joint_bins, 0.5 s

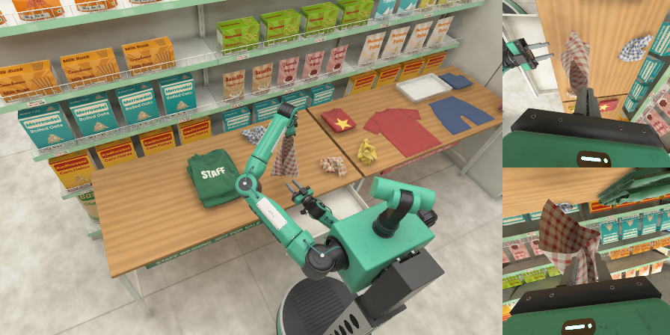R joints 3 -2 -40 111 -53 -38 47, 580 31 968, 98 17 0, -17 98 0, 33. L joints 95 18 -65 75 -93 98 137, 689 29 1235, 17 -26 -95, 96 -16 22, 2. Torso joints 670. Base. Camera -235 720 2359, 56 -30 -77, -43 -90 4

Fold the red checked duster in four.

146 121 131 105 129 131 135 76 128 128 128 128 128 128 128 8 128 128 128 128
